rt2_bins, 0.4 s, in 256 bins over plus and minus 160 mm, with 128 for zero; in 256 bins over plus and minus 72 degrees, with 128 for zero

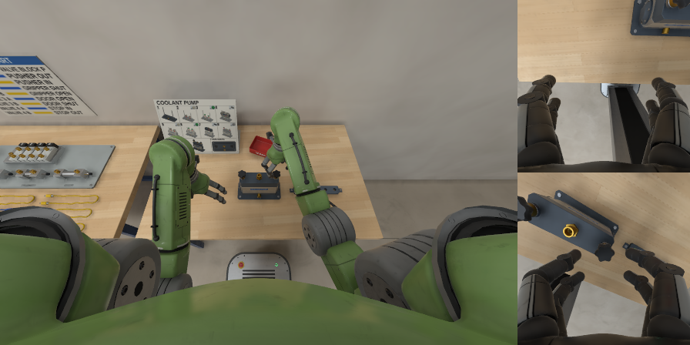R 471 -78 233, 0 0 -100, 50 -86 0, 60, tips 18 -38 147, 18 38 147, -18 38 147, -18 -38 147. L 334 199 262, 0 0 -100, 0 -100 0, 126, tips 18 74 147, 18 -74 147, -18 -74 147, -18 74 147. Base. Head 0 60. Camera 99 0 842, 50 0 -87, 0 -100 0

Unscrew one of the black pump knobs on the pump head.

0 128 128 116 128 128 128 156 128 134 128 128 120 127 128 120 127 128 135 127 128 128 128 128 128 128 0 128 128 128 128 128 128 128 128 128 128 128 128 128 128 128 128 128
